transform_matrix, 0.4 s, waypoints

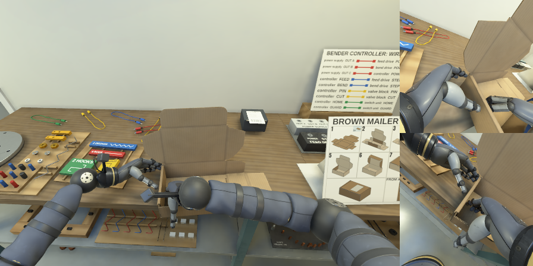R 454 88 908, -12 23 -97, 97 21 -7, 95, tips 15 -7 124, 26 107 124, 4 100 125, -13 101 121, -27 99 105. L 564 147 937, -11 -89 -45, -99 9 6, 88, tips 20 3 126, 20 -93 127, 4 -106 125, -12 -107 121, -28 -104 102. Base. Camera 136 -1 1455, 79 -1 -61, -1 -100 0
right matrix: -0.190 0.974 -0.120 0.454 0.950 0.213 0.226 0.088 0.246 -0.071 -0.967 0.908; gripper: 0.095; thumb: 0.015 -0.007 0.124; index: 0.026 0.107 0.124; middle: 0.004 0.100 0.125; ring: -0.013 0.101 0.121; little: -0.027 0.099 0.105
left matrix: 0.017 -0.994 -0.108 0.564 -0.454 0.088 -0.886 0.147 0.891 0.064 -0.450 0.937; gripper: 0.088; thumb: 0.020 0.003 0.126; index: 0.020 -0.093 0.127; middle: 0.004 -0.106 0.125; ring: -0.012 -0.107 0.121; little: -0.028 -0.104 0.102
base: 0.000 0.000 0.000

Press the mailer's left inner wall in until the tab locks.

right matrix: -0.201 0.974 -0.103 0.450 0.955 0.219 0.200 0.087 0.218 -0.058 -0.974 0.900; gripper: 0.092; thumb: 0.014 -0.007 0.124; index: 0.021 0.101 0.125; little: -0.027 0.101 0.104
left matrix: -0.017 -1.000 -0.021 0.529 -0.635 0.027 -0.772 0.152 0.773 0.000 -0.635 0.958; gripper: 0.096; thumb: 0.015 0.011 0.124; index: 0.021 -0.105 0.125; ring: -0.013 -0.107 0.121; little: -0.028 -0.105 0.102
